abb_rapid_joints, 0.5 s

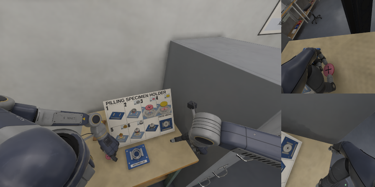R joints 21 96 -93 111 76 -90 155, 408 -17 182, 2 46 -89, 52 -76 -39, 96, tips 15 -12 123, 21 106 124, 4 106 125, -13 107 122, -28 104 102. L joints 90 95 -133 111 -58 50 80, 228 304 30, -7 8 -99, 9 99 7, 19, tips 17 -23 107, 17 -69 108, 6 -44 66, -10 -41 59, -22 -40 54. Torso joints 600. Base. Camera 108 43 654, 69 38 -62, 48 -88 0
T_ROB_R: MoveAbsJ [20.6,96.4,-93.0,111.2,75.9,-90.2,154.9], vmax, fine, tool0;
T_ROB_R: g_MoveTo 96.0;
T_ROB_R: Set_thumb [15.0,-12.0,123.1];
T_ROB_R: Set_index [21.1,105.7,124.2];
T_ROB_R: Set_middle [4.0,106.2,125.3];
T_ROB_R: Set_ring [-12.5,106.7,121.6];
T_ROB_R: Set_little [-28.1,104.4,102.2];
T_ROB_L: MoveAbsJ [89.9,94.7,-132.8,110.7,-58.3,50.2,80.2], vmax, fine, tool0;
T_ROB_L: g_MoveTo 18.5;
T_ROB_L: Set_thumb [16.7,-22.9,106.7];
T_ROB_L: Set_index [17.1,-69.2,107.5];
T_ROB_L: Set_middle [6.2,-43.7,66.1];
T_ROB_L: Set_ring [-9.9,-41.1,59.1];
T_ROB_L: Set_little [-21.6,-40.3,53.5];
Set_torso [600.4];
Set_base [0.0,0.0,0.0];

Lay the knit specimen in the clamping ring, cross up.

T_ROB_R: MoveAbsJ [20.6,96.5,-92.7,111.3,76.1,-90.4,154.9], vmax, fine, tool0;
T_ROB_L: MoveAbsJ [74.3,94.9,-132.7,117.0,-63.5,26.8,112.3], vmax, fine, tool0;
T_ROB_L: g_MoveTo 14.7;
T_ROB_L: Set_thumb [16.7,-24.2,105.5];
T_ROB_L: Set_index [17.8,-66.1,106.7];
T_ROB_L: Set_middle [6.2,-43.7,66.0];
T_ROB_L: Set_ring [-10.0,-41.3,58.9];
T_ROB_L: Set_little [-21.4,-40.3,53.0];
Set_torso [599.1];
